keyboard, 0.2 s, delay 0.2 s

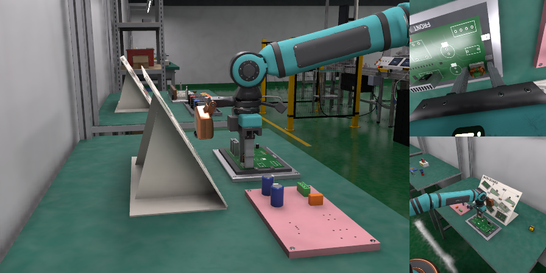R 99 283 962, 0 100 0, 16 0 -99, 43. Camera 321, 0 22 97, 100 1 0

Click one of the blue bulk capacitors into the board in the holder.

> d1 r33 s3
